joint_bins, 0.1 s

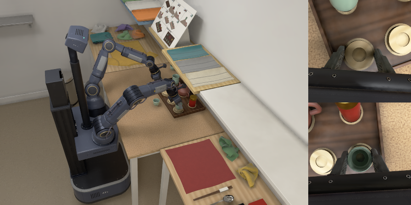R joints -2 31 17 83 -44 53 33, 604 -159 859, 44 0 -90, 0 -100 1, 48. L joints -6 30 6 88 -25 43 1, 589 138 830, 41 -16 -90, -37 -93 0, 64. Torso joints 314. Base. Camera -40 -1308 1993, 28 70 -65, 94 -34 3

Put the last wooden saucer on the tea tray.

128 128 128 128 128 128 128 105 128 128 128 128 128 128 128 159 128 128 128 128
